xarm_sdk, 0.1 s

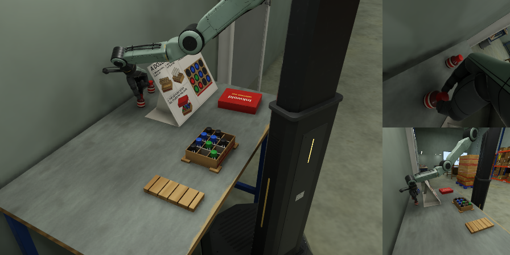R 607 301 67, -19 -10 -98, 70 -71 -7, 8, tips 20 36 148, 22 73 150, 8 52 85, -13 49 75. Base. Camera -738 887 842, 69 -46 -56, -55 -83 -1
arm.set_servo_cartesian([607.0, 300.6, 66.9, -176.2, 12.1, 45.6])
arm.set_gripper_position(59)
arm.move_thumb(19.7, 35.6, 148.4)
arm.move_index(22.3, 73.1, 150.3)
arm.move_middle(8.1, 52.3, 84.9)
arm.move_ring(-13.4, 48.6, 74.9)
base.move(0.0, 0.0, 0.0)

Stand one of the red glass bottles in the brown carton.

arm.set_servo_cartesian([595.8, 312.1, 78.3, -176.2, 12.1, 46.9])
arm.set_gripper_position(0)
arm.move_thumb(20.6, 50.7, 144.4)
arm.move_index(23.5, 57.8, 145.0)
arm.move_middle(8.1, 52.2, 80.9)
arm.move_ring(-13.4, 49.1, 71.9)
base.move(0.1, 0.0, 0.0)
